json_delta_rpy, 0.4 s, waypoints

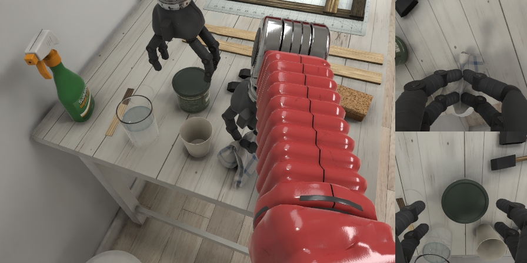R 728 -217 123, 0 0 -100, -100 0 0, 97, tips 18 -57 147, 18 56 147, -18 57 147, -18 -57 147. L 556 -109 94, 17 -12 -98, -88 42 -21, 0, tips 18 8 144, 18 -6 143, -18 -8 144, -18 7 143. Camera 495 198 561, 27 -50 -82, -93 -37 -8

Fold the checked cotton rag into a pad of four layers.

{"right": {"position": {"x": -0.2, "y": -0.9, "z": -0.7}, "rotation": {"roll": 0.2, "pitch": -0.6, "yaw": 0.0}, "thumb": {"thumb_x": 0.0, "thumb_y": -0.2, "thumb_z": 0.0}, "index": {"index_x": 0.0, "index_y": 0.4, "index_z": -0.1}, "middle": {"middle_x": 0.0, "middle_y": 0.4, "middle_z": -0.1}, "ring": {"ring_x": 0.0, "ring_y": -0.3, "ring_z": 0.0}}, "left": {"position": {"x": 0.0, "y": -0.1, "z": -14.0}, "rotation": {"roll": -1.4, "pitch": 1.3, "yaw": -7.8}, "thumb": {"thumb_x": 0.1, "thumb_y": -26.1, "thumb_z": -16.9}, "index": {"index_x": 0.0, "index_y": 36.1, "index_z": -27.4}, "middle": {"middle_x": 0.0, "middle_y": 38.7, "middle_z": -28.9}, "ring": {"ring_x": 0.0, "ring_y": -37.2, "ring_z": -27.3}}}
